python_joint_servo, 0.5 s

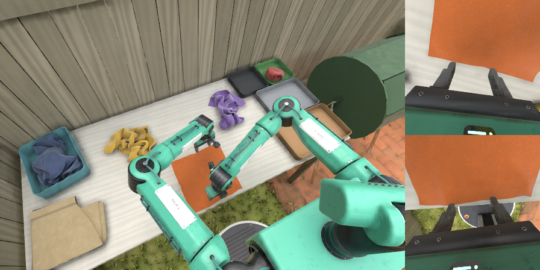R joints 87 0 -111 107 80 -71 104, 379 108 62, 0 0 -100, 10 -100 0, 68. L joints 87 19 -108 82 89 -70 -110, 632 56 67, 1 0 -100, -10 100 0, 65. Torso joints 665. Base. Camera 144 320 1067, 47 -25 -85, -44 -90 2
right.servo_j([1.512, -0.004, -1.934, 1.860, 1.396, -1.243, 1.807])
right.gripper.move(0.068)
left.servo_j([1.521, 0.327, -1.888, 1.433, 1.560, -1.229, -1.926])
left.gripper.move(0.065)
torso.move(0.665)
base.move(0.000, 0.000, 0.000)

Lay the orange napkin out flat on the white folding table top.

right.servo_j([1.549, 0.003, -1.914, 1.875, 1.435, -1.252, 1.800])
left.servo_j([1.546, 0.434, -1.886, 1.501, 1.569, -1.246, -1.972])
left.gripper.move(0.068)
torso.move(0.667)
